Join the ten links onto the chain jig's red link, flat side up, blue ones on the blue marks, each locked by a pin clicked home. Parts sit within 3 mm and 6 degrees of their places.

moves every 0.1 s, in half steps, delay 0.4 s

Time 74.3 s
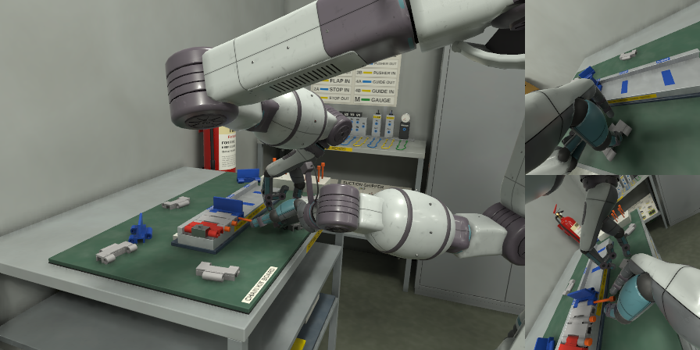C515 R501592490413540530541523588011t521536653i523580655m509554588e644589471 L514591515501600500600499510021t521471654i523413655m509446593e474510429

hold
hold
R503498500
hold
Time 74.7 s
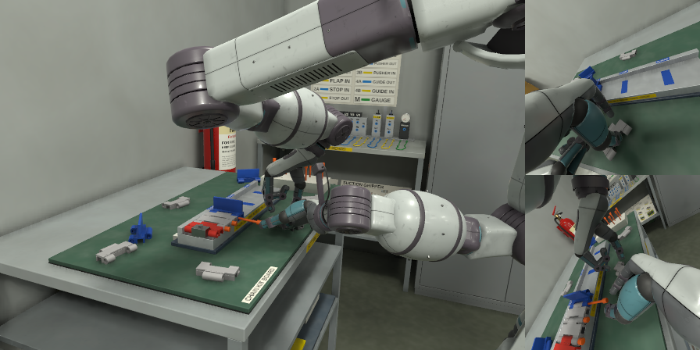C515 R506592488413540530541523588012t521535653i523581655m509554592e649589471 L515591515500600500600500510021t521471654i522413655m509446593e474510429

hold
hold
L500522500500498500500
L500542500t500497500i500502500e509516505
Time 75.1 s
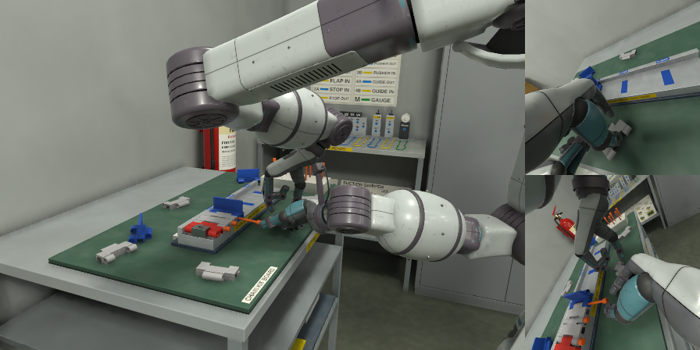C515 R506592488413540530541523588012t521535653i523581655m508554593e649589471 L515591515500600500600500510021t521471654i522413655m509446593e474510429

L501542498497498500500t500494500i500506500
L502522501500498500500t500494500
R504500498 L502510501500494500500t500494500i501506500
R507500495 L501504498500490500500t500495500i501506500
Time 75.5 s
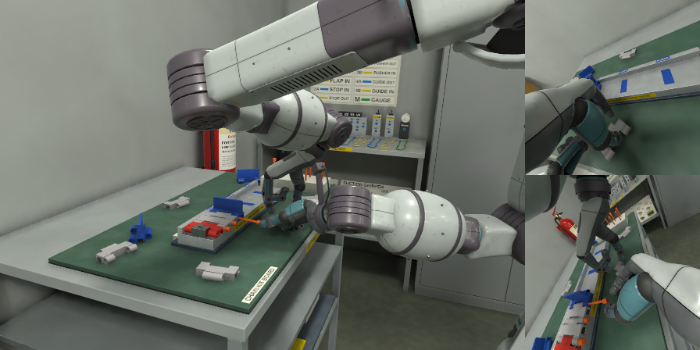C515 R506592488413540530541523588012t521535653i523581655m508554593e649589471 L515594515500600500599500510021t521471654i523413655m509446593e474511429

R502498483498496499500 L501500498500488500500t500495500i501506500
R491496474498490499500 L501500498500490500500t500499499i500502499
R484496476498490499500 L500500500500492500500t501495498i501505498m500500499
R482496490 Lt501492497i501508497m500501496
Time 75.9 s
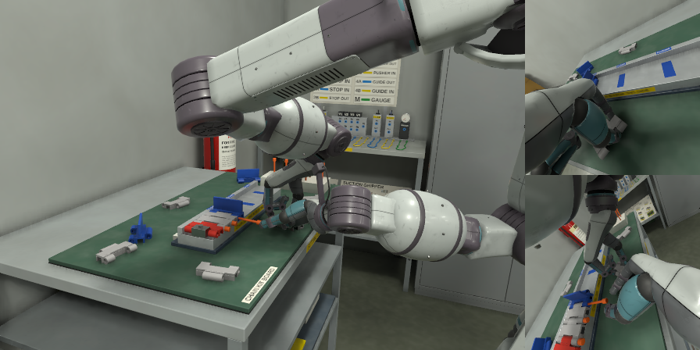C515 R506592488413540530541523588012t521535653i523581655m508554593e649589471 L515598515500600499599500514012t521465654i523419655m509446593e476514430

R477496501e478498507
R473496506 L500498500m500500496
R471496509 L500490500m500500496
R468498512i500501500 L500482500t501492498m500500496
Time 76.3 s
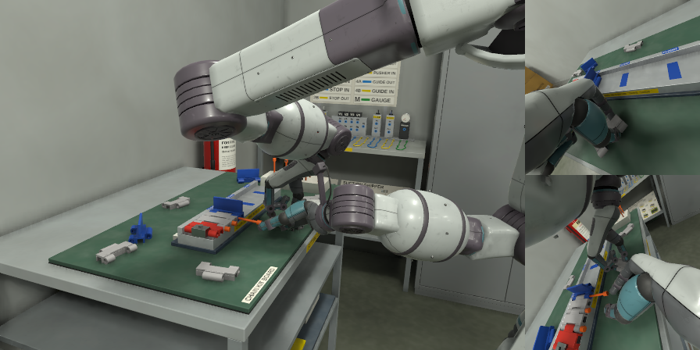C515 R505591484412541525537523590012t521535653i523581655m508554593e649589470 L515598515500600500598500520009t521463653i524421655m509446592e477515431

R467498513 L497466500i501508498m500500496
R461500517500498500500 L496454502500504500500m500500496e489472501
R461500517 L488450508500516500500m500500496e480456498
R463500515i500501501 L480456517498528499500m500500496
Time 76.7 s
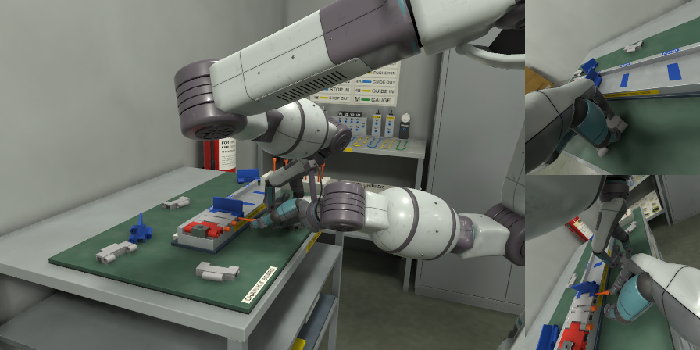C515 R500591485413541525537523590011t521535653i523580655m508554593e644589470 L515597515500600500598500520008t521462653i523422654m509446587e477515431

R467502513e473496513 L470462525498534499500t501491498
R470500513 L463466526500538500500m500499498
R478500510i500501500 L461470529500538500500
L459472531501538498500e477452475
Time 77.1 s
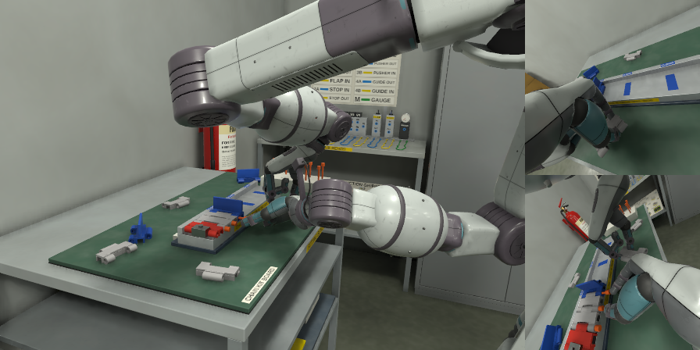C515 R494590487413541525537523590012t521535653i523580654m508554593e639588470 L514588515500600500599500513008t521462653i523422654m509446582e474510430

L455470533501538498500m500499499e477452472
L455472533501538498500e478456470
L455476533501538498500e481462470
L457474534501538498500e481464470
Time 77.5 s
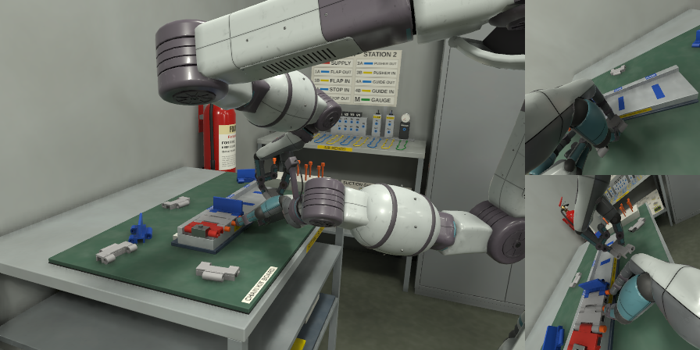C515 R492590488413542526538523590012t521535653i523581655m508554593e635588471 L507581521500600499599500486008t521462653i523422654m509445580e470500427

Ri500502501 L454470534501538498500e482466469
L454472534501538498500e484468470
L454472534501538498500e487470470
R483502507 L455474533501538498500e488472474
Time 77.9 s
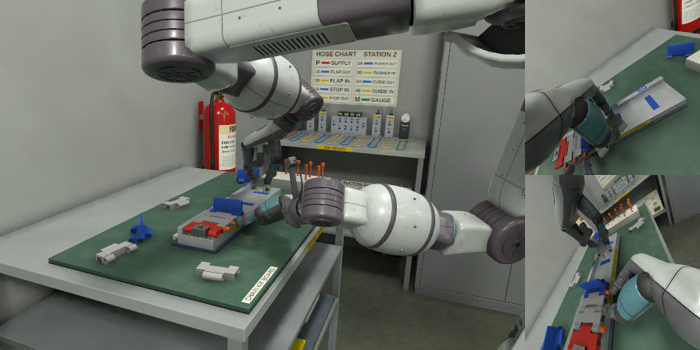C515 R491590488413542526538523589012t521535653i523581654m508554593e635588471 L498575528499600499592500460008t521462653i523422654m509444579e465491422

L455476533501538498500e490474475
L457476531501538498500e490476478
L459476531503538497500e493476481
L462478528503536497500
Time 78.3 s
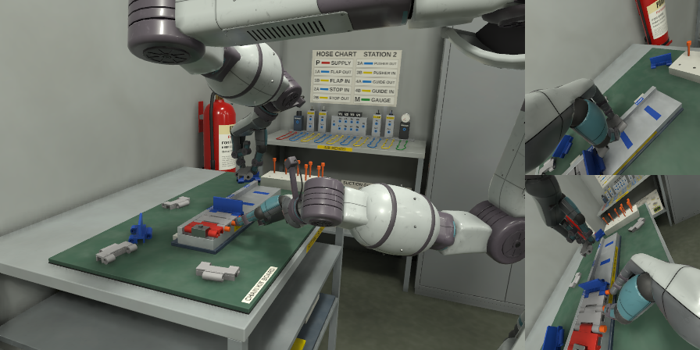C515 R491590488413542526538523589012t521535653i523581655m508554593e635588471 L491569533499600499580500439008t521462653i523422654m509444579e462484417

L468480525501528498500
L474490517501518498500
R483502507 L485496511501510498500
hold
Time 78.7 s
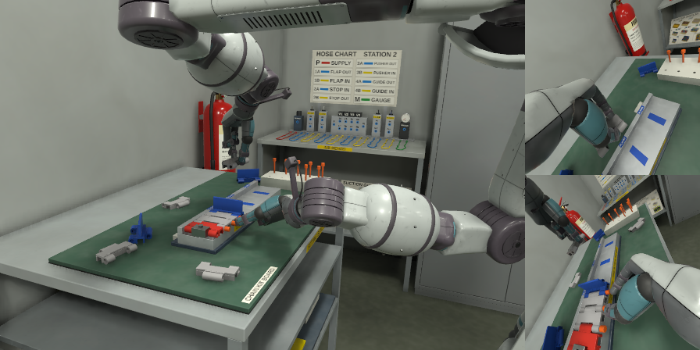C515 R491590488413542526538523589012t521535653i523581655m508554593e635588471 L482563540499600499557499418008t521462653i523422654m509444579e461478413

hold
hold
Ri500503501
hold
